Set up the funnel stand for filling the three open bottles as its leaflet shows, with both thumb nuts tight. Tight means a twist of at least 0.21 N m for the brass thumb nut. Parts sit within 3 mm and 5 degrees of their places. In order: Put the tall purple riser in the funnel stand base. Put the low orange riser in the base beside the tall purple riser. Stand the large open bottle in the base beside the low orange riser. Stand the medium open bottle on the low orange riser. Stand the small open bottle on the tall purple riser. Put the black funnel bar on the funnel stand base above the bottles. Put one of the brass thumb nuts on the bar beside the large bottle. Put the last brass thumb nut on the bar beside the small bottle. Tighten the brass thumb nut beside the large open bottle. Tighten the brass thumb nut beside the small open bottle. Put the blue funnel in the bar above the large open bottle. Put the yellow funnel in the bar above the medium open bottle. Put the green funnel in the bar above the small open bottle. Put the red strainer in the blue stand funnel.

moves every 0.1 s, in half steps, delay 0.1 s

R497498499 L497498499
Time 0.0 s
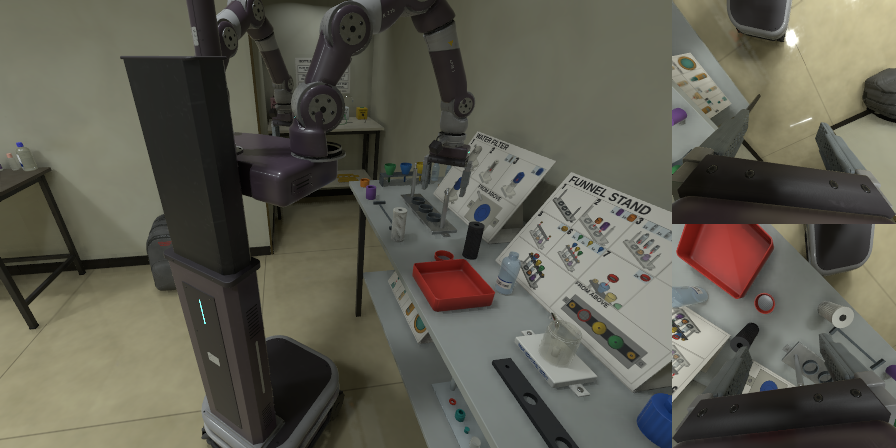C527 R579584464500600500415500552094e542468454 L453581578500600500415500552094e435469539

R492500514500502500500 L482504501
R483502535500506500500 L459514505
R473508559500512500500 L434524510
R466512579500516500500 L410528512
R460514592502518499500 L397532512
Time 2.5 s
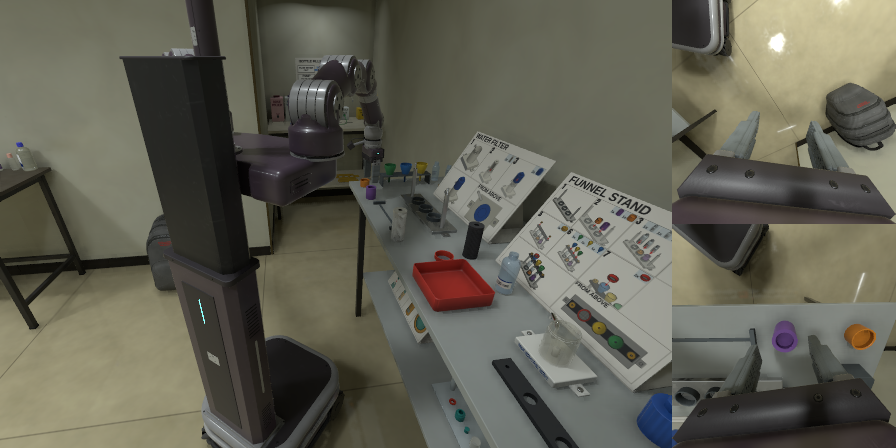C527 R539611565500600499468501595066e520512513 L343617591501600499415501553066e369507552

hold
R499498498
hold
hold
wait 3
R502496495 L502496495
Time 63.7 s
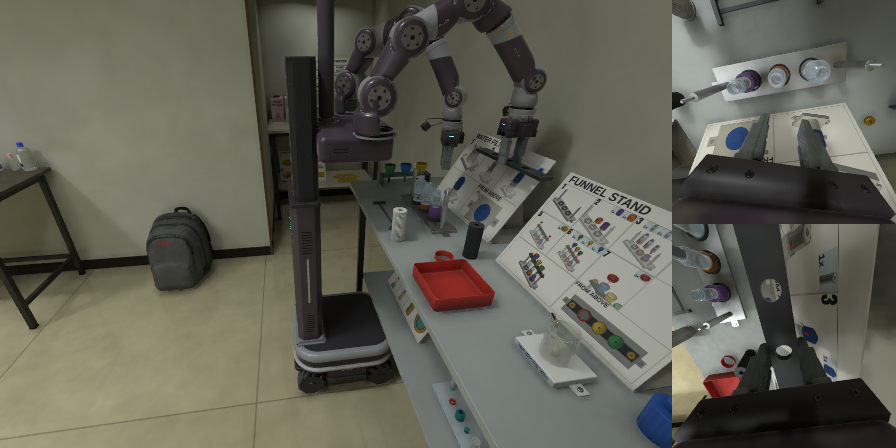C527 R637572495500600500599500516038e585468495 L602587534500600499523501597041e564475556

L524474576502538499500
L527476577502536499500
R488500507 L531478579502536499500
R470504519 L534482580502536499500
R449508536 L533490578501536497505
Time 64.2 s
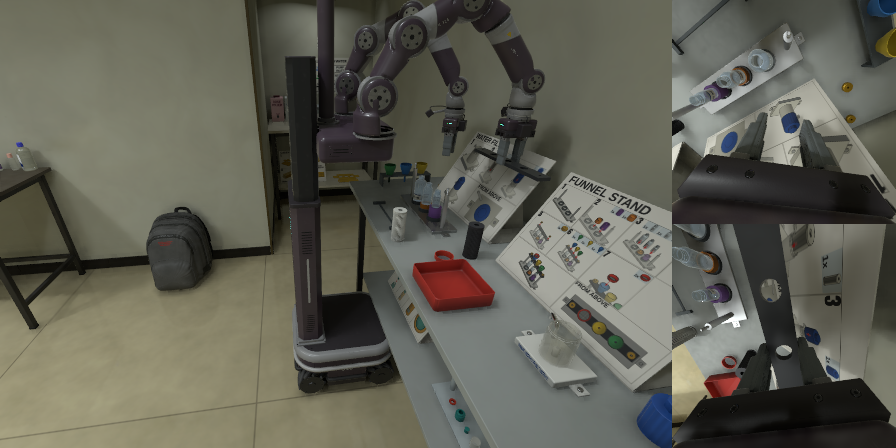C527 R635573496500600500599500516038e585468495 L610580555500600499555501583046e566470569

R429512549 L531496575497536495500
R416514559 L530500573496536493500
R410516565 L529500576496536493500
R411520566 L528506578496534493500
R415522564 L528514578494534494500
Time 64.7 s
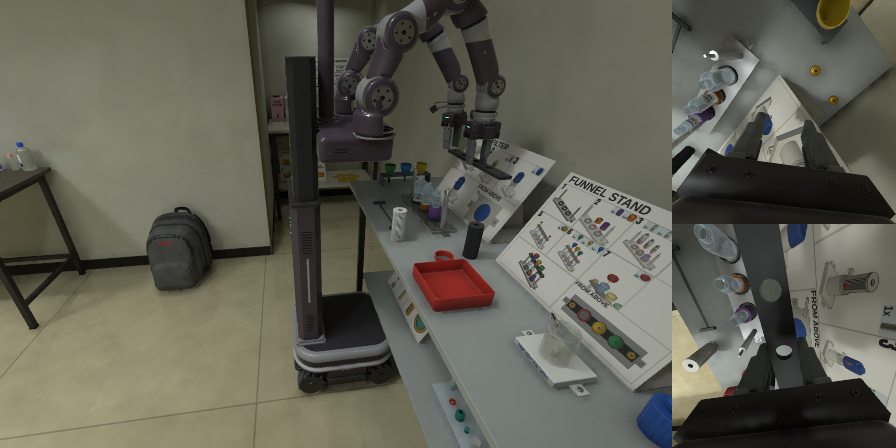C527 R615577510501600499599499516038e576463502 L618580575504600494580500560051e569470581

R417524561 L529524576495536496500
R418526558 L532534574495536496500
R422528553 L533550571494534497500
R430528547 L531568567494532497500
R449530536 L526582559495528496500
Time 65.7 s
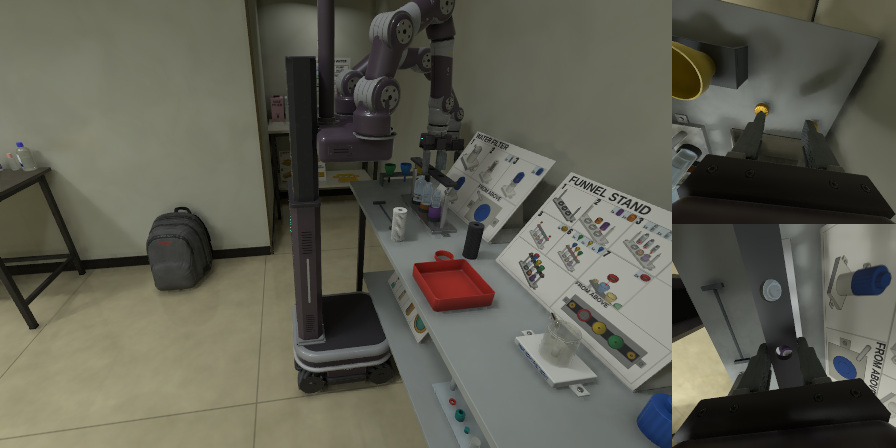C527 R589591530500600500599500516038e570467519 L631615605502598482599501516051e587502604

L496528500
hold
L499502498
hold
hold
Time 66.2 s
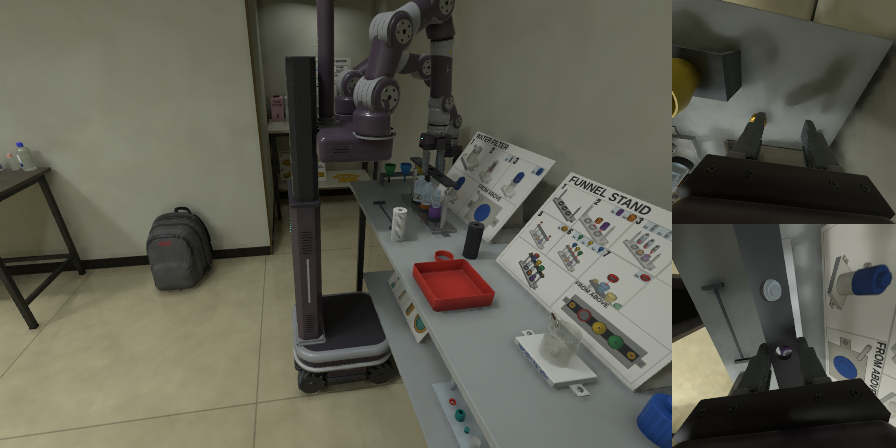C527 R588591530500600500599500516038e570467519 L631620605503599483599500516051e588508605

hold
hold
hold
L498496497
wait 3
R498500497
R500504496
R500508496500502500500
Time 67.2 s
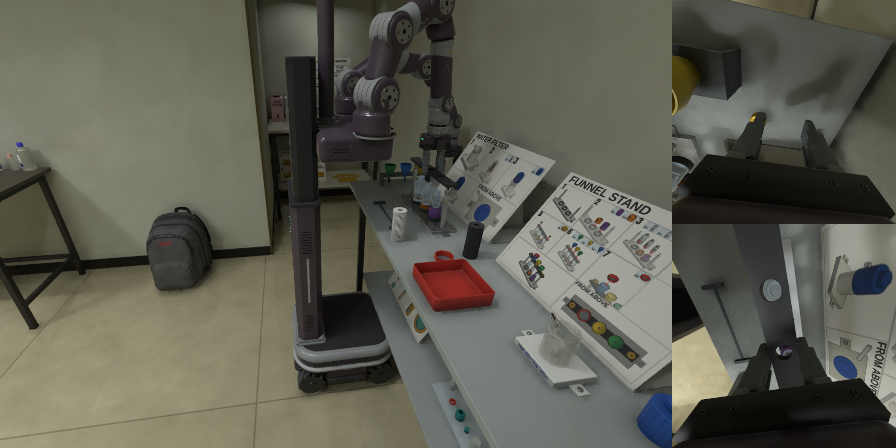C527 R588591530500600500599500516038e570467519 L631620605503599483599500516051e588508605

R498508497
R496506498
R497506499
R496508498
R498510497
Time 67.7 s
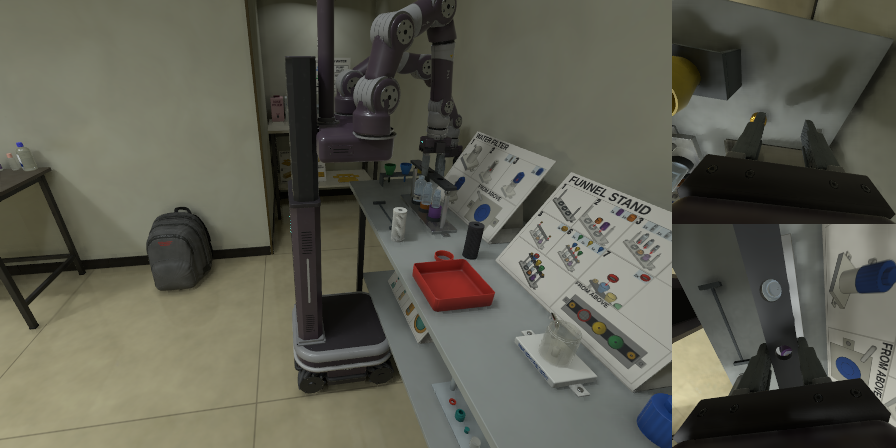C527 R588594530500600500599500516038e572469519 L631620605503599483599500516051e588508605

R498508497
R499508498
R499508498
R499508498
R496508498
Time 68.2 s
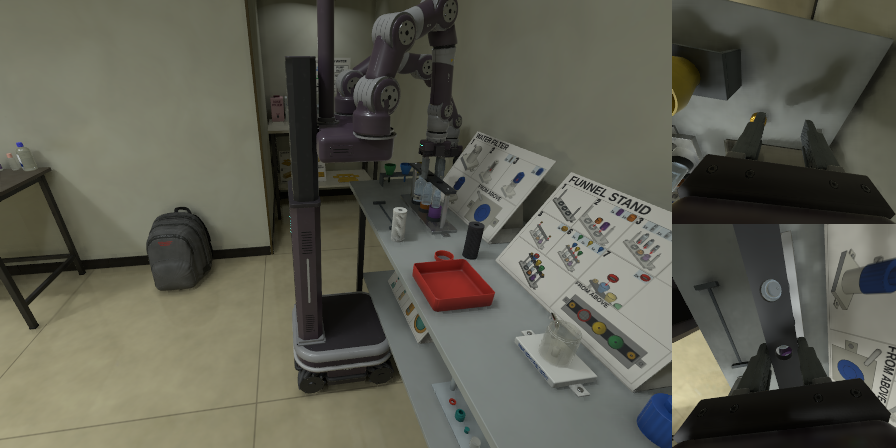C527 R588597530500600500599500516038e573471520 L631620605503599483599500516051e588508605

R498508497
R499506498
hold
hold
hold
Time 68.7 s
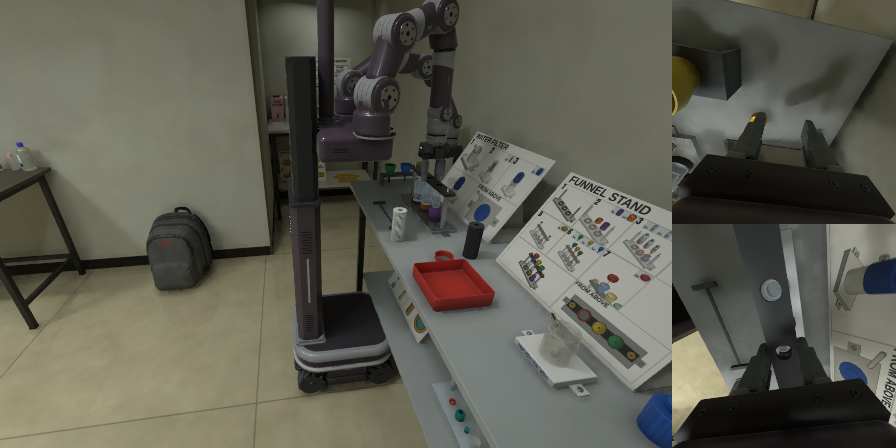C527 R588598530500600500599500516038e575473521 L631620605503599483599500516051e588508605

R499498498500500500515
hold
hold
hold
R500496500
R503478505500496500500
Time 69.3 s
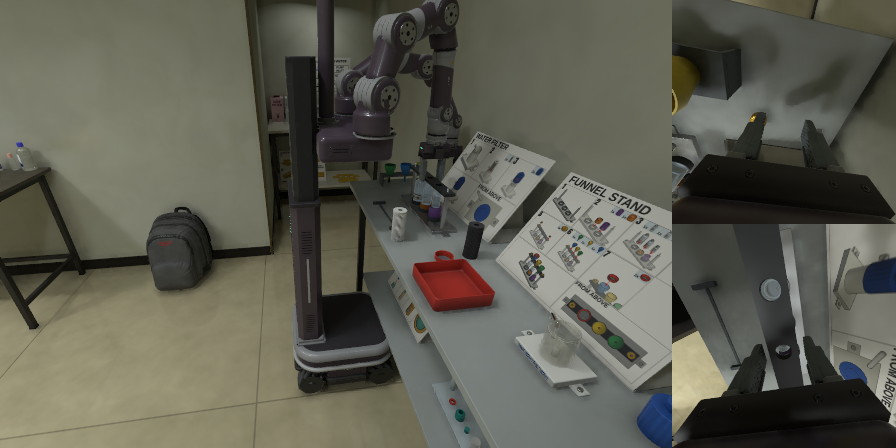C527 R588598529500600500599500516053e575473521 L631620605503599483599500516051e588508605

R509462511500492500500
R513464515500488500500
R515476514500488500500
R509488508
R502496503500498500500
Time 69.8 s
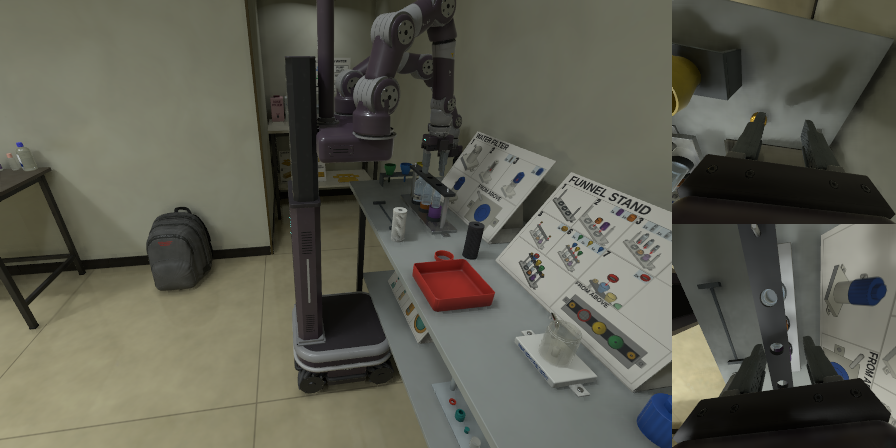C527 R591591533500600500597500523053e571468520 L631620605503599483599500516051e588508605

hold
L497498499
hold
hold
B504500500
B514499499
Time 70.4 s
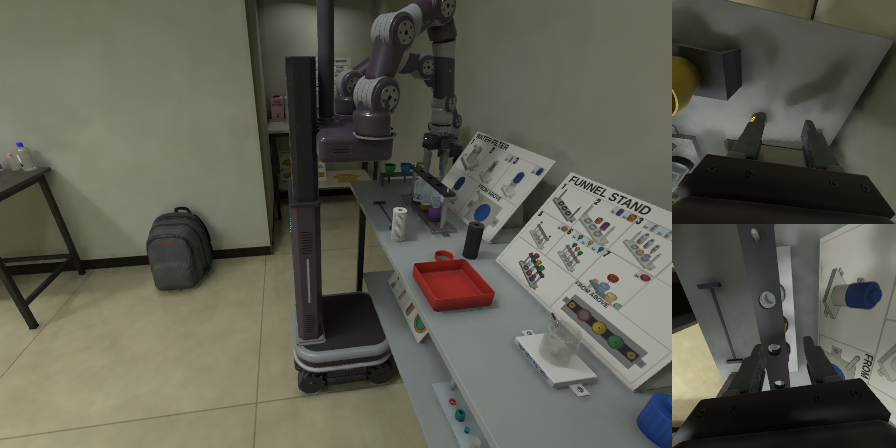C527 R592591533500600500597500524053e571468520 L631620605503599483599500516051e588508605

B525499499
B527499499
B519499499
hold
hold
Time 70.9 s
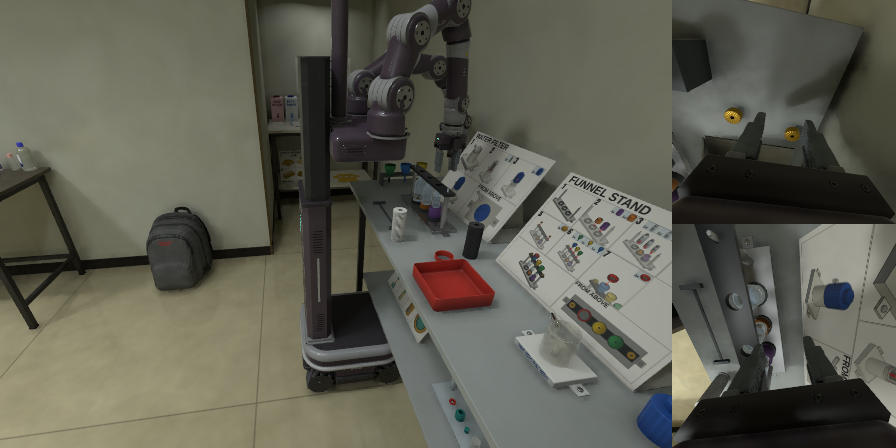C527 R604592534499600500597501524053e582468521 L643621606502599483599501515051e599508606

hold
hold
L507504501
hold
hold
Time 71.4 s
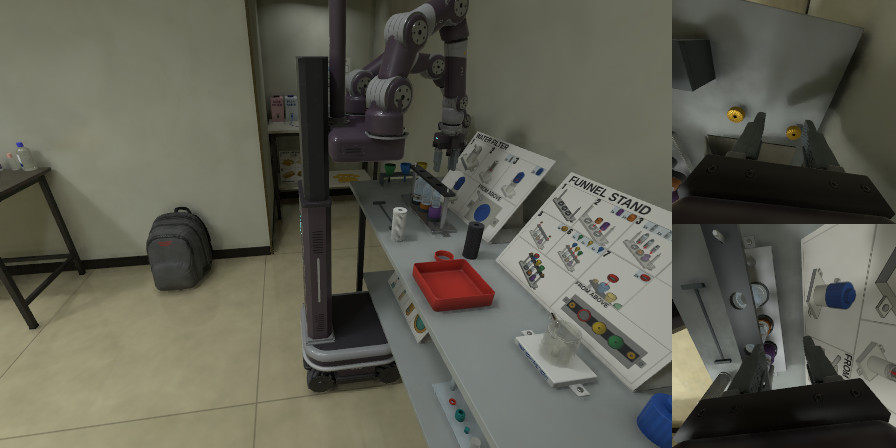C527 R602591534500600500597500524053e582468521 L641620606503599483599500515051e599508606

hold
hold
hold
L510494481
L521490465
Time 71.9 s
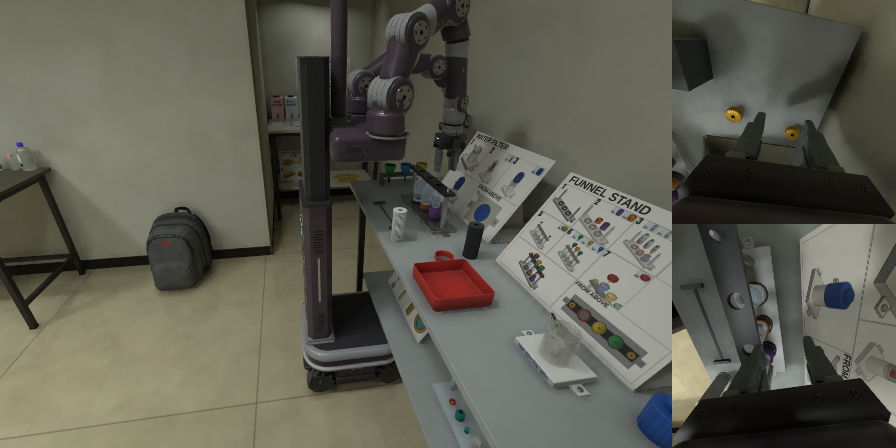C527 R602591534500600500597500524053e582468521 L641620606503599483599500515051e599508606

L529488454
L528490452
L519502464
L511510480
L504508491
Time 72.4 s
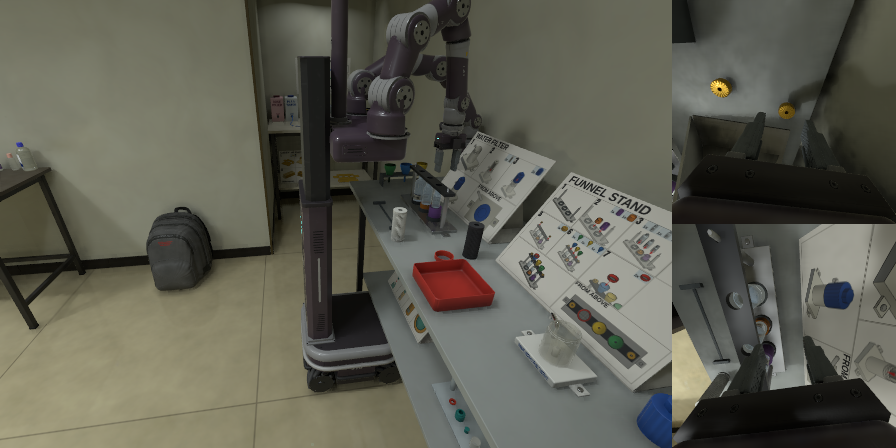C527 R602591534500600500597500524053e582468521 L648619595503599484599500515051e601510599

hold
hold
hold
L498512501500496500500
L498526501500490500500
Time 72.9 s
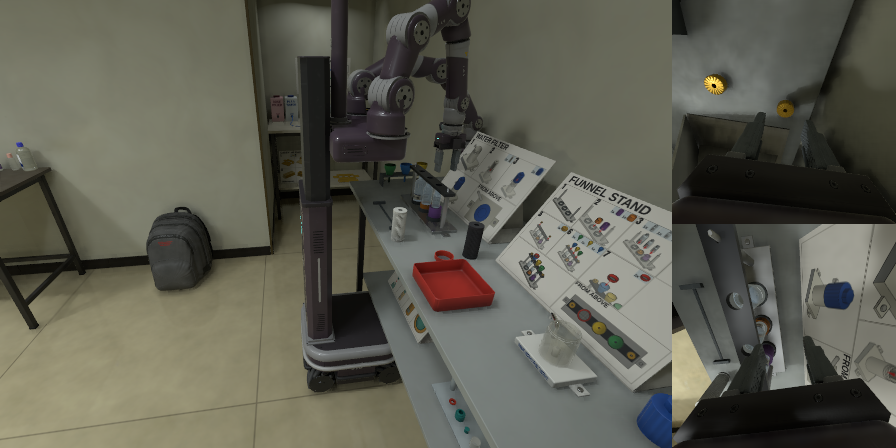C527 R602591534500600500597500524053e582468521 L649620594503599483599500516051e601511598

L499534503500488500500
L502536503499490498500
L497530502
L496518500
L497508499
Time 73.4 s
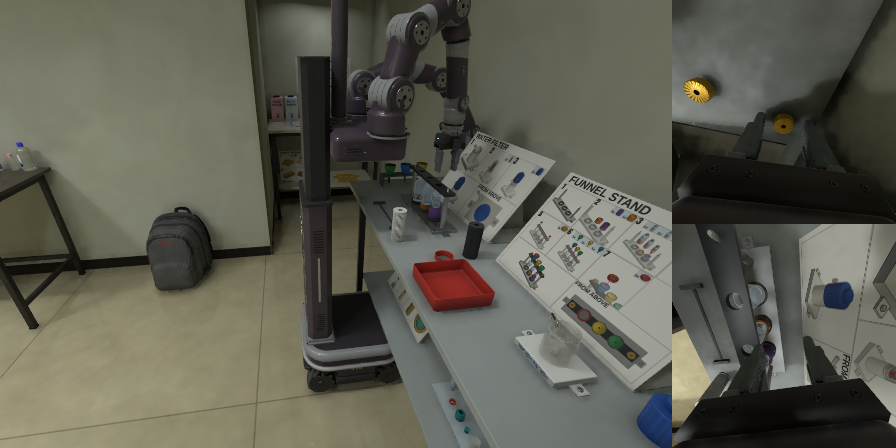C527 R602591534500600500597500524053e582468521 L649629595504598483597500523051e602519599

hold
hold
L498498501502498499485
hold
L497500499500500500500
hold
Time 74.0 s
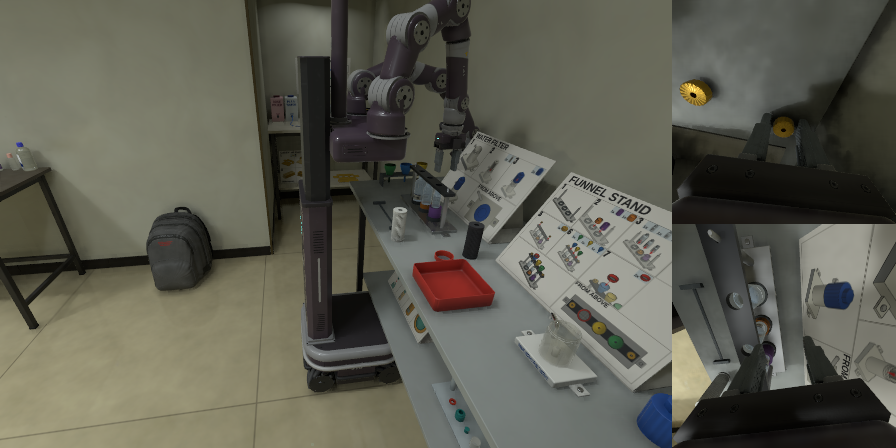C527 R602591534500600500597500524053e582468521 L649630595505599484597499524036e602519599

hold
L497498499500500500483
hold
hold
hold
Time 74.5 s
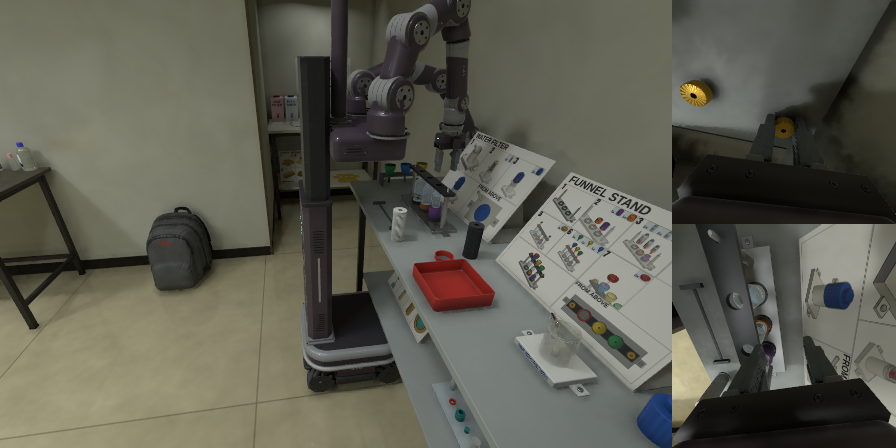C527 R602591534500600500597500524053e582468521 L649630595504599483597500524027e602520599

hold
L499496498500500500490
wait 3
R506492522 L497480502
R516484548500498500500 L492460509
R523480574500496500500 L473450529
R530478593500496500500 L455448551
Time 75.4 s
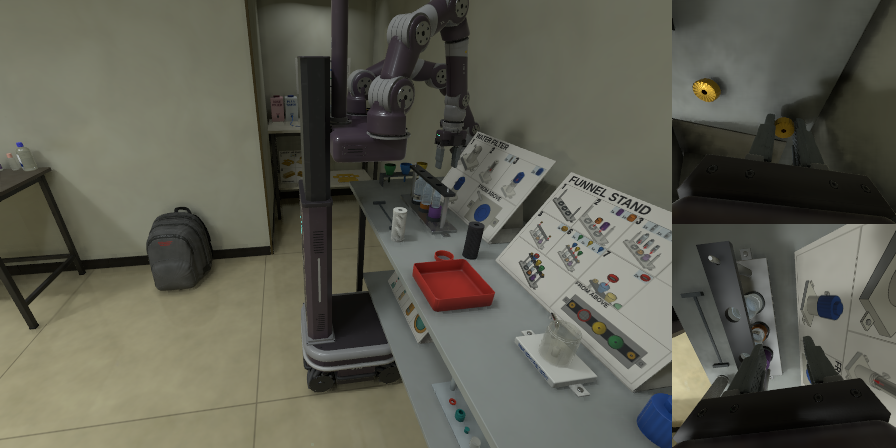C527 R605589541500600500597500525053e581468523 L648625597505599483597499524027e602516599

R531478600500496500500 L447450565
R529482601502496499500 L440454573
R529488603502496499500 L439458576
R528492606502496499500 L442462576
R531506604503496501500 L440468577
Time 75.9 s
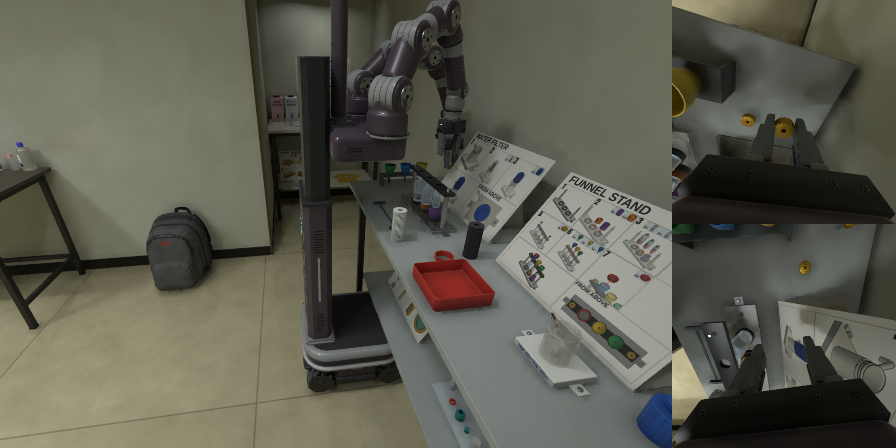C527 R613585569500600499596500528053e581473536 L633613615505598483597499524027e594500611

R535522598503496501500 L437470579
R530542586502496499500 L435470580
R524562571503496498500 L435472580
R515584547 L437476572
R508598523 L446480563
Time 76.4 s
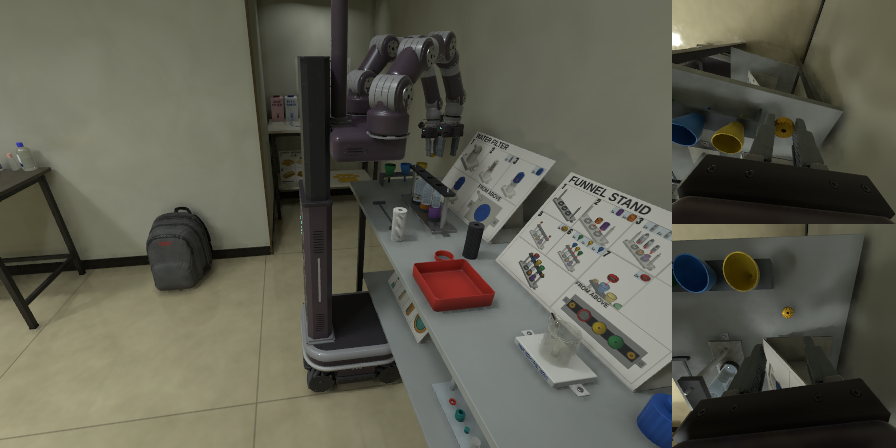C527 R621596593499600499595501532053e587492550 L617605637505598483597499524027e582491624

R505600509 L461484545
R501592502 L475490528
R499568498 L486494512
R499542498
R498518497
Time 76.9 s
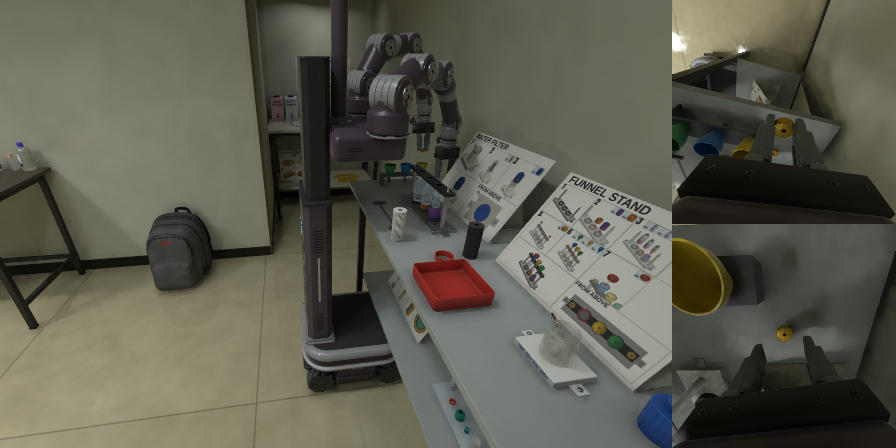C527 R622619595500600499595501532053e590513555 L609602646504598483597500524027e576488630

R498504497
hold
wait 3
R500498496
hold
hold
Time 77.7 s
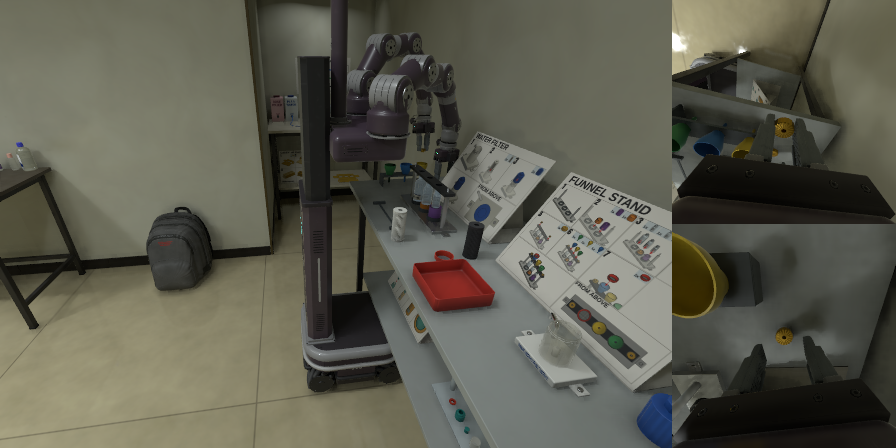C527 R622620595500600500595500532053e590515555 L609602646504598483597500524027e576489630

R498498497
hold
R498500497
R499514498
R498528501500498500500
R498536501
R498536501
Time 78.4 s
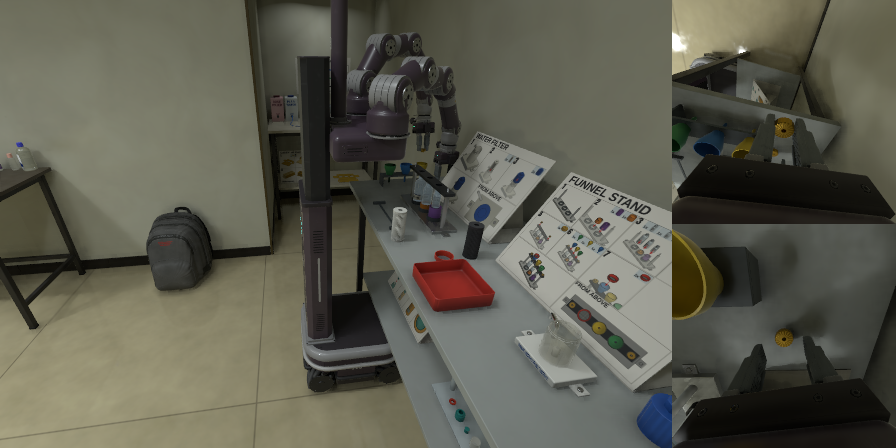C527 R622624595500600500595500532053e590518556 L609602646504599483597500524027e576489630

R499528498
R499518498
R497508499
hold
R499498498 L499498498
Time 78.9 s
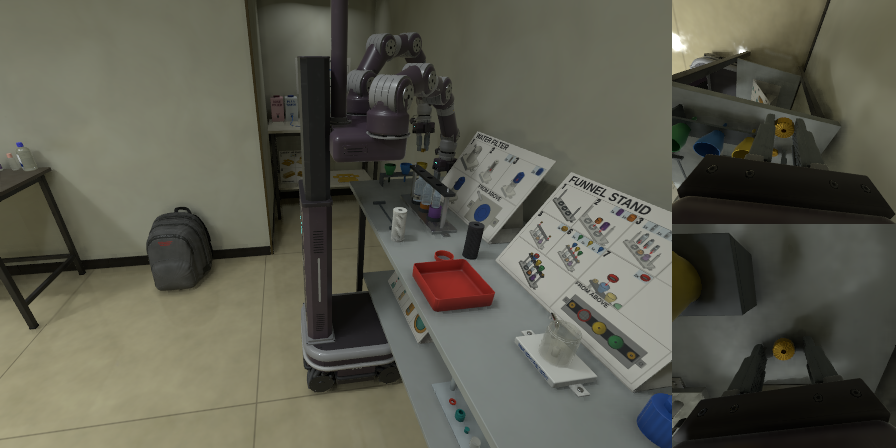C527 R622631595500600500595500532053e590525556 L609602646504599483597500524027e576488630

R499498498500500500483
hold
hold
hold
R498498497500500500483
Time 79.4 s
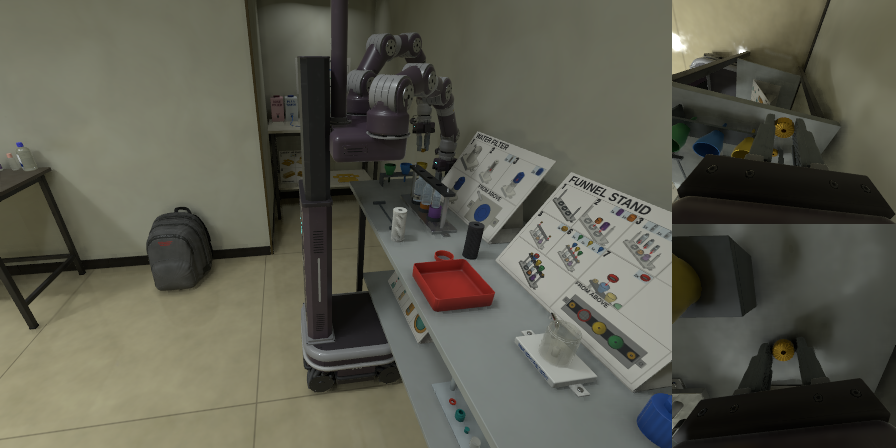C527 R622631596500600500595500532036e590525556 L609603646504598483597500524027e576489630

hold
hold
R499498498
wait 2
R498474497
R498448497
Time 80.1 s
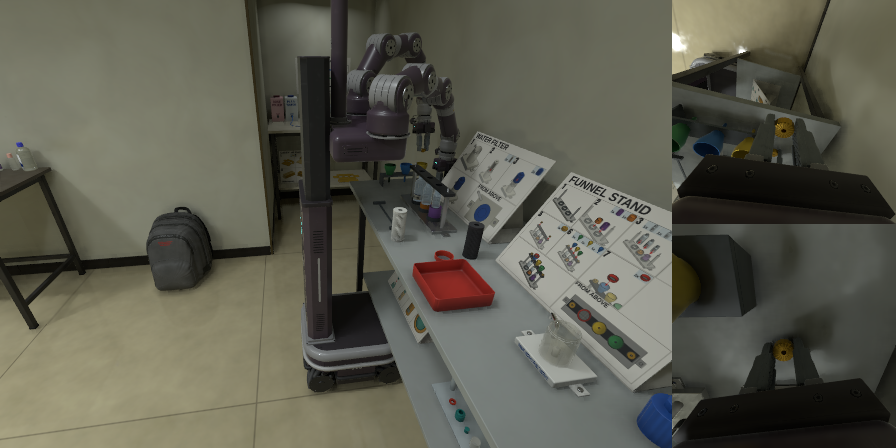C527 R622630595500600499595501532027e590526556 L609603646504598483597500524027e576489630

R500420500
R498402501500500500500
R498394497
R498396488 L499496494
R497400474 L500490475
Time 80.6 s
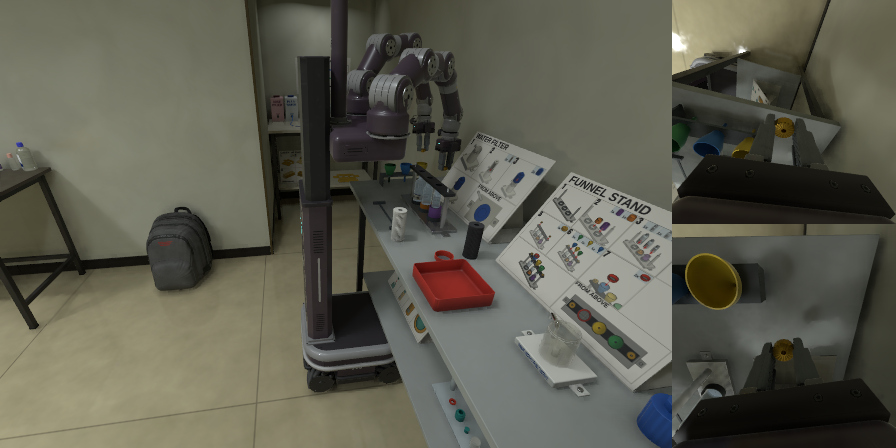C527 R622607595501600501595499532027e589506554 L609603646504598483597500524027e576489630

R495404464 L502482451
R494410448 L502474426
R493418435 L499470409
R494432421 L499468402
R495446411 L502468402
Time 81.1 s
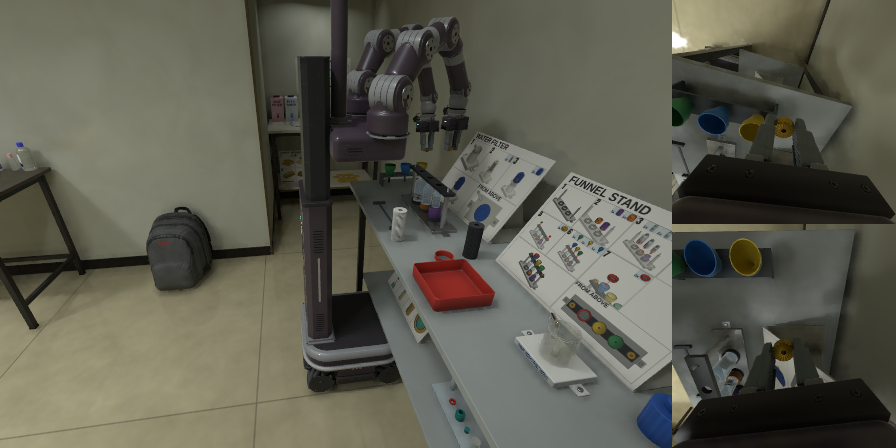C527 R622585585501600501595499532027e585483544 L610598632504599484597499524027e576482621

R499462402 L498470402
R501474396 L496470403
R501488392 L497466405
R498498391 L497462405
R498508395 L496464412
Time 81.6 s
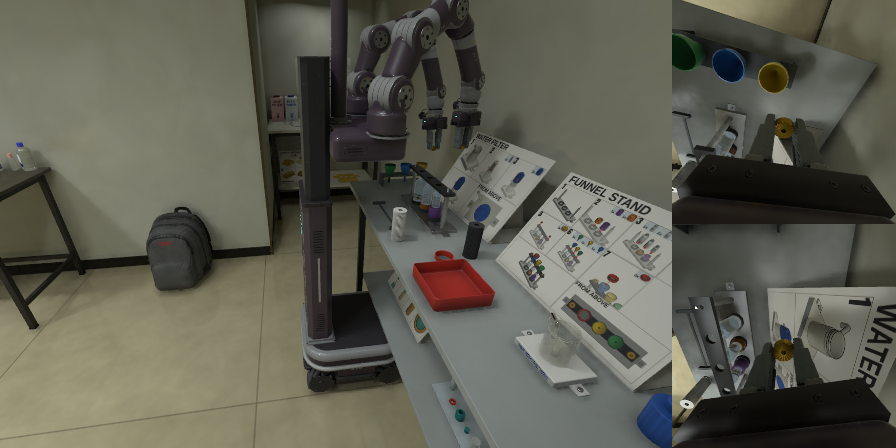C527 R622576556500600501595500532027e583469528 L610589603504599484597499524027e575472604

R496514399 L494472425
R494522400 L497482446
R492528401 L502488467
R492530408 L502494483
R493528419
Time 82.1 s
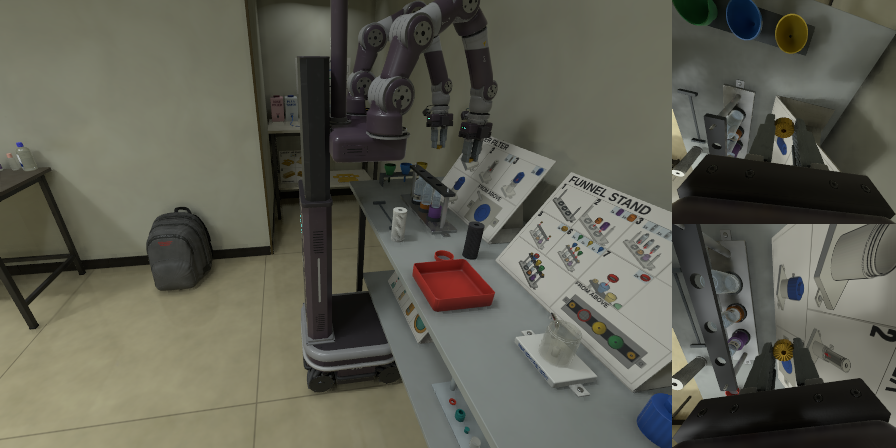C527 R621582529500600501595500532027e586467515 L610584588504599484597500524027e572467594

R495522443
R496518465
R497508483
hold
hold
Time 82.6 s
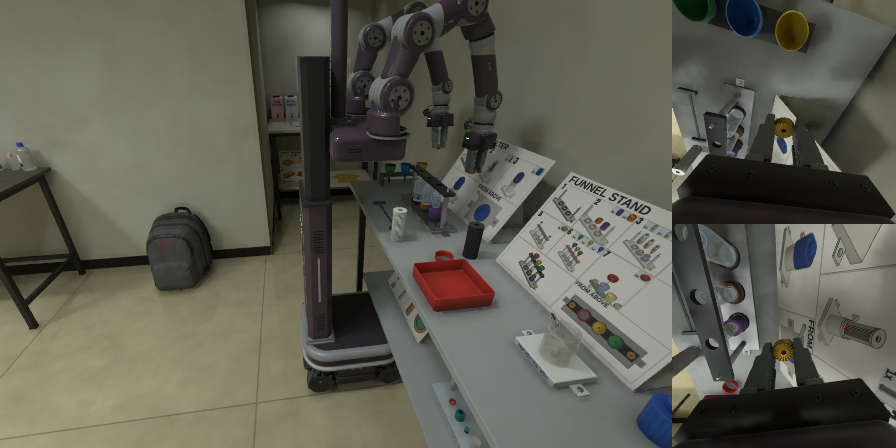C527 R621587518500600500595500532027e589469509 L610584588504599483597500524027e572467594

hold
L497498499
hold
R498500501
L497498502
R498498501
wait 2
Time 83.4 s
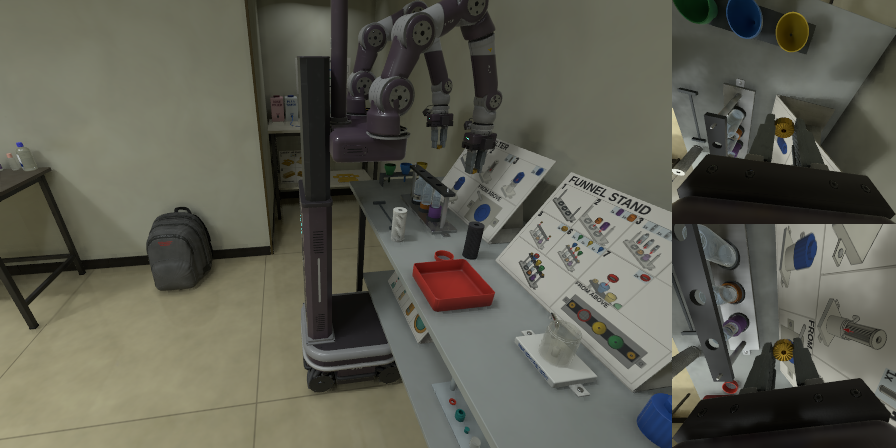C527 R621587518500600500595500532027e589469509 L610584588504599483597500524027e572467594

hold
B493495500
B481487500
B469479499
B460473499
B456470499
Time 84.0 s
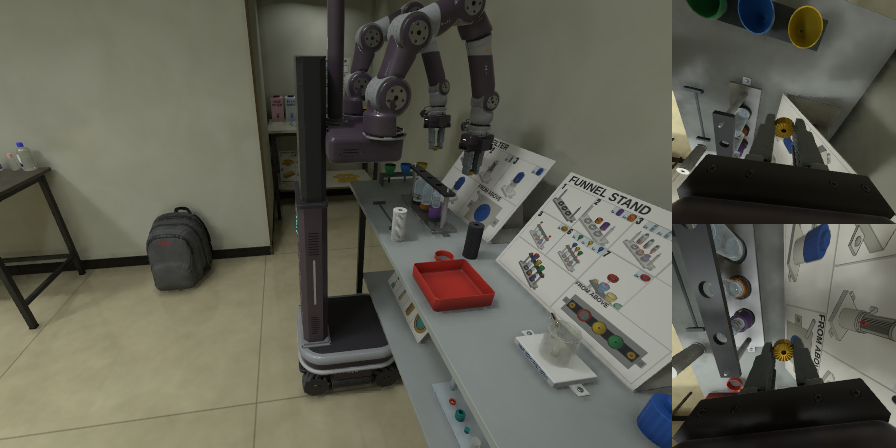C527 R615588513500600499595501532027e582468503 L604584583504598483597500524027e565467587

L498498497 B457470499
B462474499
B471481500
B484489500
hold
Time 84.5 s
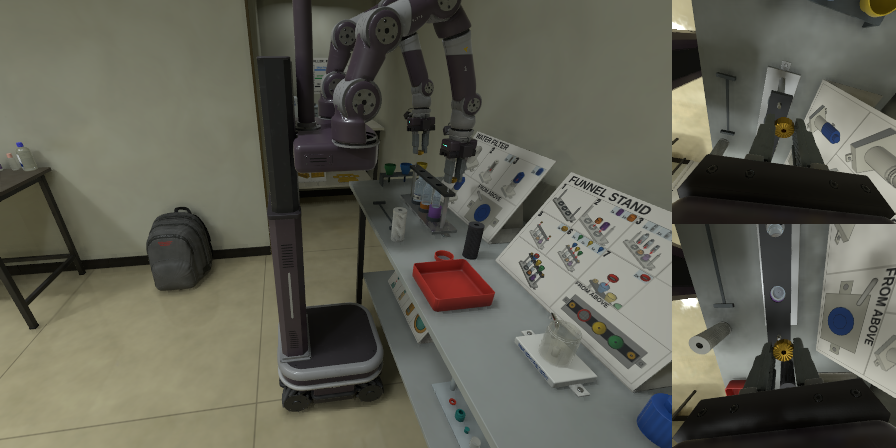C527 R595587494500600500595500532027e563469485 L584583563505599484597499523027e547467570

hold
hold
hold
hold
hold
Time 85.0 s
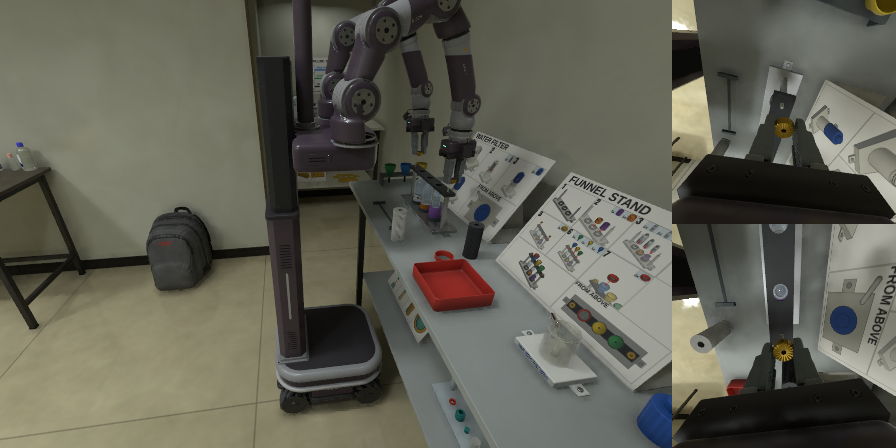C527 R595588494500600500595500532027e562469484 L584584563504598483597500523027e546467569

hold
hold
hold
hold
R492482498 L492492498
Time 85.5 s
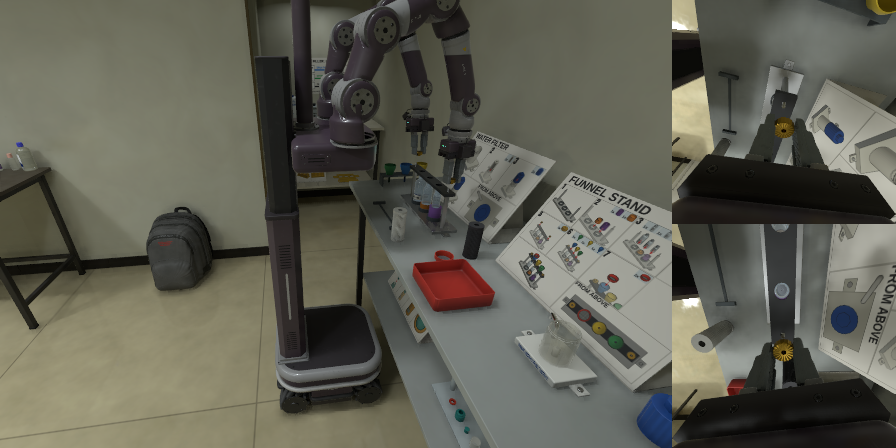C527 R594587493500600500595500532027e562469484 L584584563504599483597500523027e546467569

R489472497 L486486496
R489484497 L489494497
R495502498 L495506498
R499506498 L500508500
R500502500
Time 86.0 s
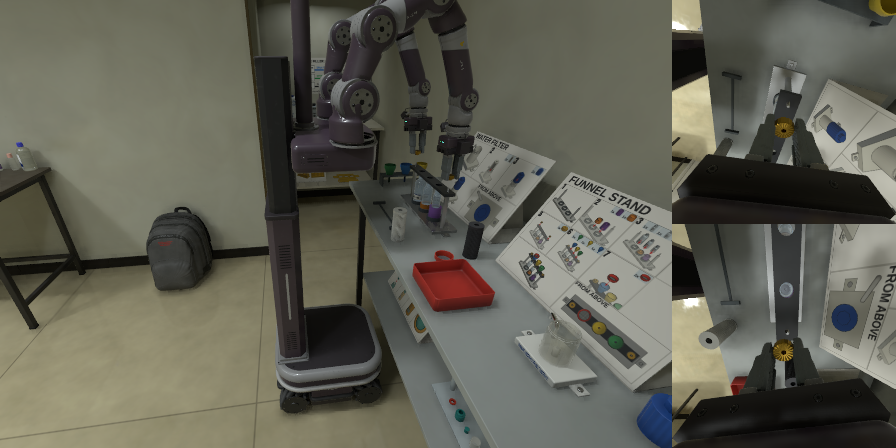C527 R593585493500600500595500532027e560466484 L582583563504599483597500523027e545467569

hold
hold
hold
hold
R500502500 L498500501
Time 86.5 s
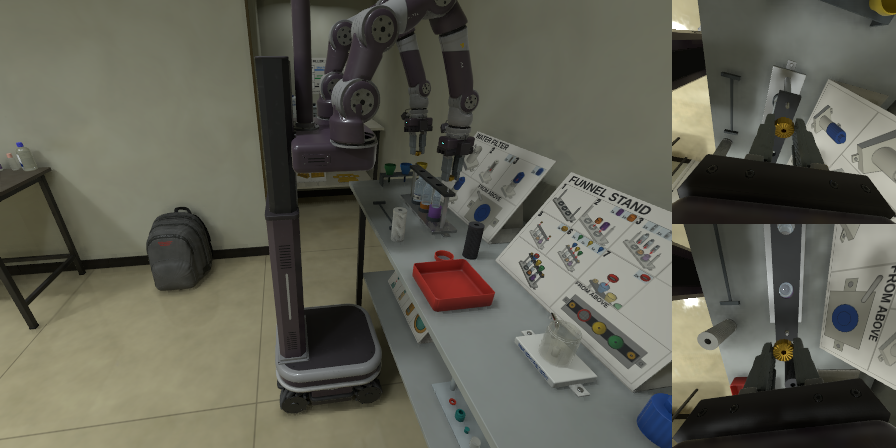C527 R593585493500600500595500532027e560467484 L582584563504599483597500523027e545467569

R502506503 L498504504
R501506506 L497506506
R499506507 L497506506
R498506505 L498508504
R499506503 L498508504
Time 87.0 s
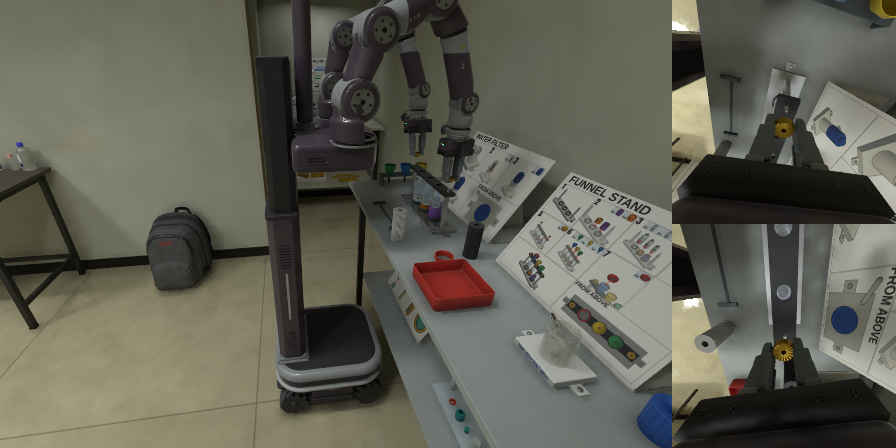C527 R593587494500600500595500532027e561468485 L582585564504599483597500523027e545468569

R501506502 L498508504
R499506503 L498508504
R498506501 L499508503
R497508499 L500508500
R497510499 L499506498
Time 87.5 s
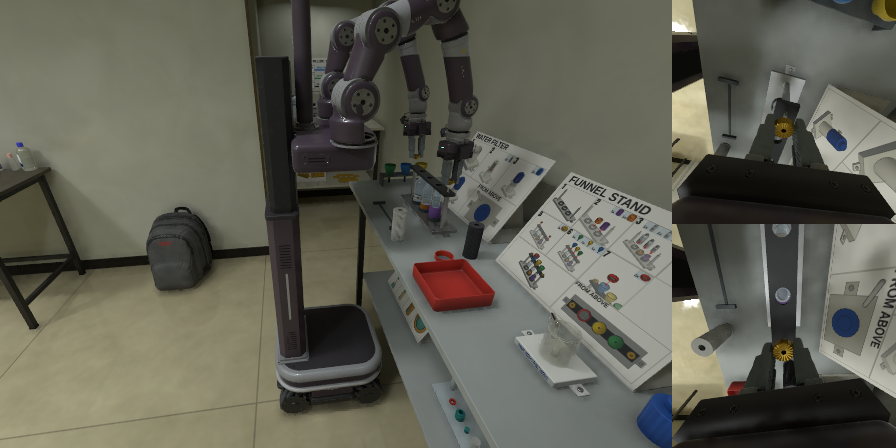C527 R594589495500600500595500532027e563470485 L582588565504599483597500523027e547470570

R499510498 L497506499
R499508498 L497506499
R499508498 L499506498
R500510500 L499506498
R499510498 L500508500
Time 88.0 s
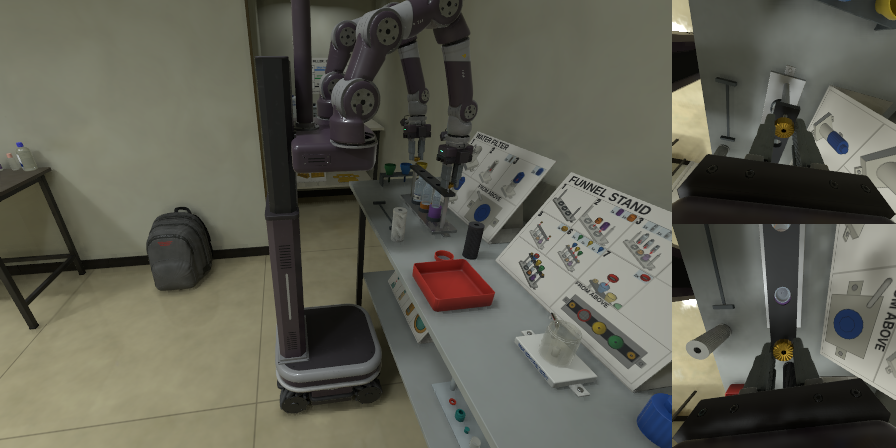C527 R594592495500600500595500532027e565472486 L582590565504599483597500523027e548472570

R497508499 L498508501
R496508500 L497508499
R496506500 L497508499
L498512501
L498508501
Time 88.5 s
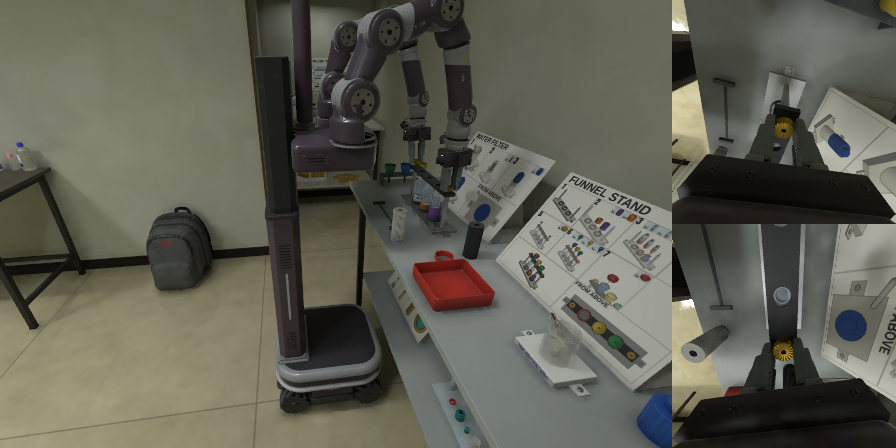C527 R594594495500600500595500532027e566473486 L582592565504598483597500523027e550474570

hold
hold
L497500502
L497502502
L497504502
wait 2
L498498501
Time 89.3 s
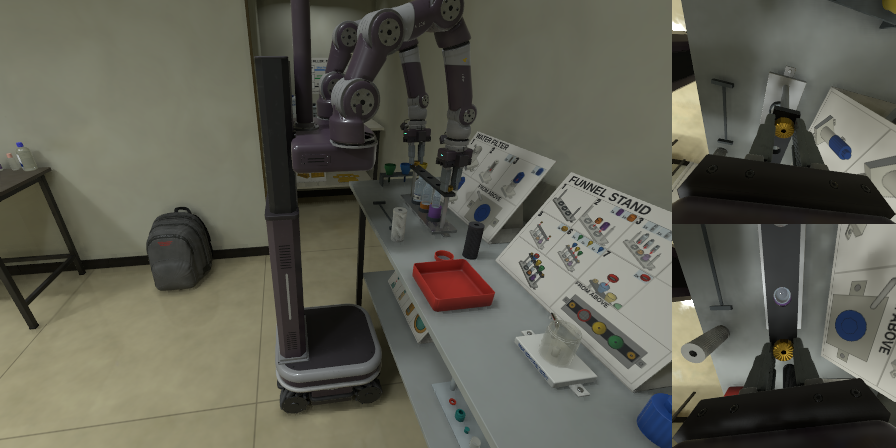C527 R594594495500600500595500532027e566473486 L583594565504598483597500523027e550475571

hold
hold
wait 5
L497498499500500500516
hold
hold
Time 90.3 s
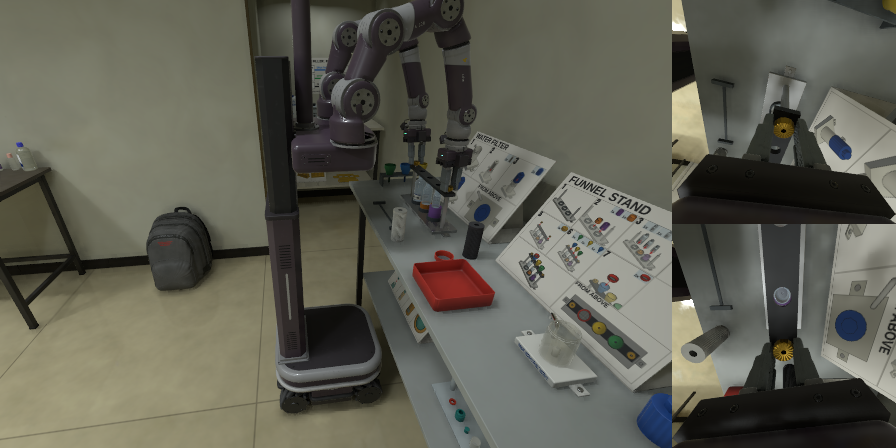C527 R594594495500600500595500532027e566473486 L582594565504598483597500523042e550474571

hold
L498496501
L498482501504498500500
L497464499508494502509
L497458495516490505500
L499460494522488506500
